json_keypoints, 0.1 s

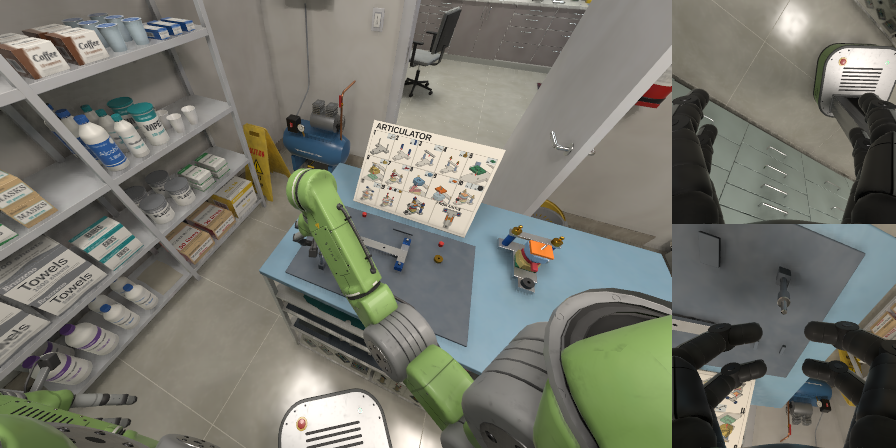R 513 -42 136, 25 -6 -97, 24 97 1, 32, tips 18 -24 130, 18 24 130, -18 23 130, -18 -24 130. L 202 463 86, 0 0 -100, 0 -100 0, 126, tips 18 74 147, 18 -74 147, -18 -74 147, -18 74 147. Base. Head -10 50. Camera 108 -12 691, 63 -11 -77, -17 -98 0
{"right": {"points": [482.7, -35.0, 252.0, 507.0, -67.0, 136.0, 519.4, -16.4, 136.4], "thumb": [18.5, -24.1, 130.5], "index": [18.4, 24.0, 130.2], "middle": [-18.4, 23.5, 130.2], "ring": [-18.4, -23.7, 130.3]}, "left": {"points": [202.5, 462.8, 206.0, 202.3, 389.6, 86.1, 202.2, 535.7, 85.8], "thumb": [18.4, 74.0, 146.6], "index": [18.4, -74.1, 146.5], "middle": [-18.4, -74.1, 146.5], "ring": [-18.4, 74.1, 146.5]}, "base": [0.0, 0.0, 0.000], "head": [-0.174, 0.877]}

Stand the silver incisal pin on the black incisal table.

{"right": {"points": [486.0, -35.5, 239.1, 509.8, -67.4, 122.9, 522.2, -17.0, 123.2], "thumb": [18.5, -23.9, 130.1], "index": [18.4, 24.1, 130.1], "middle": [-18.4, 23.7, 130.3], "ring": [-18.4, -24.0, 130.4]}, "left": {"points": [202.6, 462.9, 205.8, 202.3, 389.8, 85.9, 202.2, 535.9, 85.8]}, "base": [-0.1, -0.2, 0.000]}
